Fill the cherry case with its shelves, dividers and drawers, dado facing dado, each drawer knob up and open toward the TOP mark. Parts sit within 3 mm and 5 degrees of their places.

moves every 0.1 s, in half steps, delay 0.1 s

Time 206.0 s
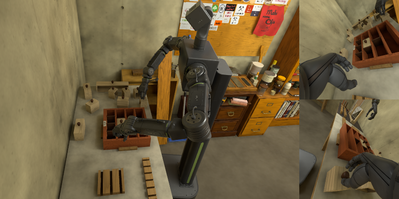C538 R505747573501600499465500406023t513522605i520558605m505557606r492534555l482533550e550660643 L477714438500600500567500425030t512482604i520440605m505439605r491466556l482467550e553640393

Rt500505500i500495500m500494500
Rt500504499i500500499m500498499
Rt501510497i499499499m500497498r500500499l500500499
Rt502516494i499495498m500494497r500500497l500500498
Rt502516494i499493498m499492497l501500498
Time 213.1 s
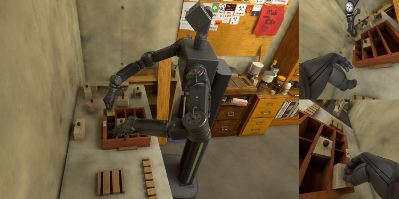C538 R448741525501600500460501408008t512530604i520549604m505550605r491536547l482535543e509675595 L477714438500600500567500425030t512482604i520440605m505439605r491466556l482467550e554640393

R502534501t500503499i500498499m500498499
R503524503t500499500i500501500m500501500
Rt500499500i500501500m500502500
Rt500498500i500502500m500502500
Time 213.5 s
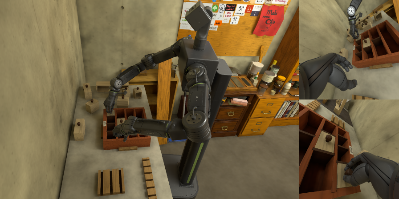C538 R448747525501600500460501408010t512529604i520550604m504551605r491536547l482535543e510678592 L477714438500600500567500425030t512482604i520440605m505439605r491466556l482467550e554640393

Rt500497500i500502500m500503500
Rt500492500i500506500m500506500r500499501l500500501
Rt500485500i500513500m500512500
Rt500484500i500515500m501513500r500498505l501498504
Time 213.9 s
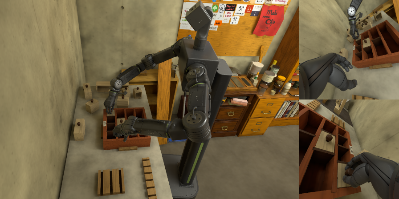C538 R448747525501600500460501408017t513526604i520554604m504555604r491536547l481535543e510678591 L477714438500600500567500425030t512482604i520440605m505439605r491466556l482467550e554640393

Rt500486500i499513500m501511500r500499504l501498505
Rt500494501i499509501m501507501
R502486501t500502501m501504501r500500502
R502460501t500505501m501502501l500500501
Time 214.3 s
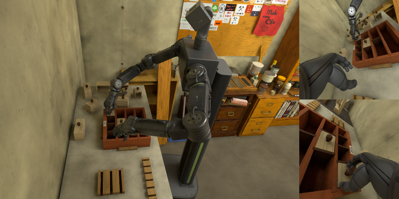C538 R448747526501600500460500408044t512511604i519568605m505567605r491534552l482533548e510679591 L477714438500600500567500425030t512482604i520440605m505439605r491466556l482467550e554640393

R509434516500496500500i500498500m500498500r500500502l500500501
R523416541500490500500i501493500m499495500l500500501e500460571
R544426577500484500500r500500502l500500501
R564452608500478500500i500495500m500497500
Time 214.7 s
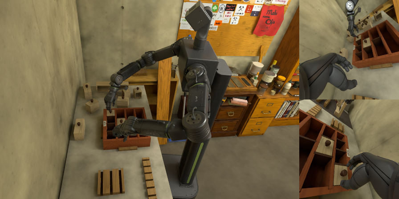C538 R450737529500600500462500407038t512516605i520566605m505565605r491534554l482533549e509675598 L477714438500600500567500425030t512482604i520440605m505439605r491466556l482467550e554640393

R577478631499472498500i500498500
R583494642499470498500m500499500r500500501l501500501
R584500646499468498500
R584502646499468498500
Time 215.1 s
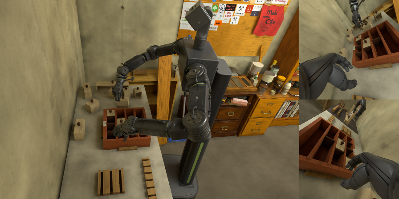C538 R462733550500600500477500403035t512516605i520563605m505563605r491534555l482533550e518671617 L477714438500600500567500425030t512482604i520440605m505439605r491466556l482467550e554640393

R584500646499468498500
R584500646499470498500e577462577
R582500647499470498500e575456569
R582500649499470498500
